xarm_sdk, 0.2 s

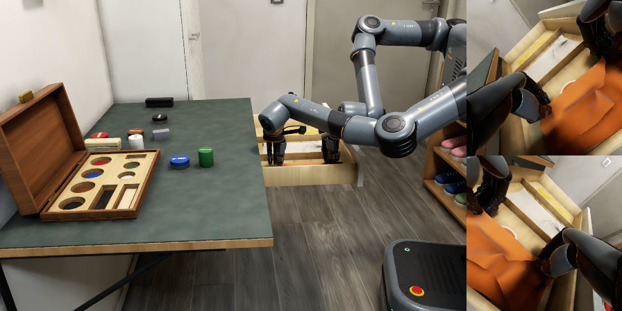R 472 52 707, -1 2 -100, 37 -93 -2, 0, tips 20 40 123, 24 56 125, 6 54 123, -14 60 121. L 638 95 706, -1 2 -100, -13 99 2, 0, tips 20 -40 123, 24 -56 124, 6 -54 123, -14 -59 121. Base. Camera 470 1317 1296, 24 -88 -41, -97 -24 -4
right.set_servo_cartesian([471.8, 51.5, 706.5, -178.8, -0.1, 21.5])
right.set_gripper_position(0)
right.move_thumb(20.4, 39.8, 123.2)
right.move_index(24.3, 56.2, 124.7)
right.move_middle(5.6, 53.8, 123.3)
right.move_ring(-13.7, 59.8, 121.2)
left.set_servo_cartesian([637.7, 94.7, 706.4, 178.7, -0.3, -172.4])
left.set_gripper_position(0)
left.move_thumb(20.1, -39.8, 122.8)
left.move_index(24.3, -56.2, 123.9)
left.move_middle(5.6, -53.8, 123.4)
left.move_ring(-13.6, -58.9, 121.4)
base.move(0.0, 0.0, 0.0)

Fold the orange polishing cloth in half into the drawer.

right.set_servo_cartesian([470.8, 54.1, 706.3, -174.4, -0.6, 21.4])
right.move_thumb(20.8, 43.9, 121.9)
right.move_index(23.7, 52.9, 122.8)
right.move_middle(5.6, 53.0, 122.9)
right.move_ring(-14.1, 59.7, 121.3)
left.set_servo_cartesian([637.0, 98.2, 705.9, 174.3, -0.6, -172.4])
left.move_thumb(20.6, -43.5, 121.6)
left.move_index(23.7, -53.2, 122.9)
left.move_middle(5.6, -53.4, 122.8)
left.move_ring(-14.0, -58.8, 121.4)
